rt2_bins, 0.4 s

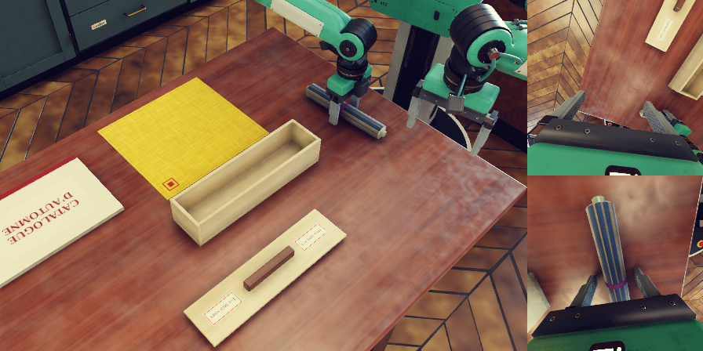R 463 4 16, 1 0 -100, -99 16 -1, 70. L 637 273 238, 0 0 -100, 0 -100 0, 110. Camera 1382 396 922, -53 -36 -76, -57 82 1

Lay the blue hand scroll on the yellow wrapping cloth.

0 128 128 128 128 129 128 116 128 128 128 128 128 128 0
